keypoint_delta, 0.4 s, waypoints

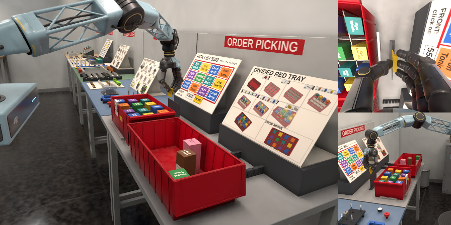R 17 307 1374, 7 100 3, 91 -7 42, 6, tips 0 -15 175, 30 13 177, 0 14 178, -30 13 177. Base. Camera 508, 1 31 95, 100 -2 0

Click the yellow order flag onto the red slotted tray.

R467479472506501503495501498t500504499i500498499m500496499r500498499
